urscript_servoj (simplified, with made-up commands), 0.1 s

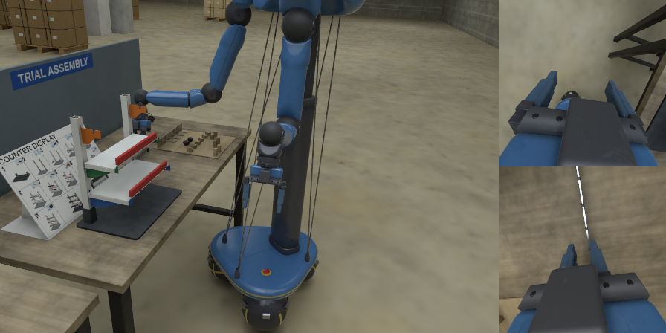R joints 25 12 79 19 -85 -73, 522 -341 815, 23 25 -94, 73 -68 0, 28. L joints 45 0 112 0 -92 6, 378 512 913, 24 25 -94, 77 -64 3, 94. Torso joints 737. Base. Camera 963 1387 1537, -47 -77 -42, -86 50 4
right: servoj([0.4355, 0.2131, 1.3825, 0.3334, -1.4909, -1.2667])
right: rq_move(178)
left: servoj([0.7794, -0.0047, 1.9581, -0.0077, -1.6003, 0.0992])
left: rq_move(0)
set_torso([0.737])
set_base([0.000, 0.000, 0.0000])

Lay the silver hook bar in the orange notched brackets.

right: servoj([0.3905, 0.2654, 1.2551, 0.3231, -1.4019, -1.2422])
left: servoj([0.7802, -0.0055, 1.9592, -0.0072, -1.6003, 0.0986])
set_base([0.000, 0.000, 0.0002])
